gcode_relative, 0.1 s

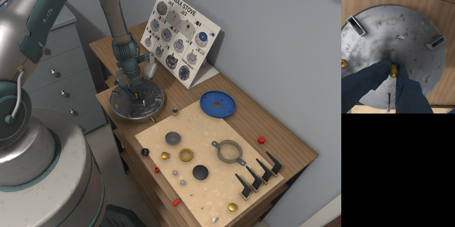R 496 190 60, 10 -2 -100, 96 -27 10, 15. Camera 70 -460 893, 43 45 -78, 72 -69 -1

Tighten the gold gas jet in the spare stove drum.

G91 G1 X0.1 Y-0.4 Z0.0 A-0.2 B-0.1 C-0.1 S6.4
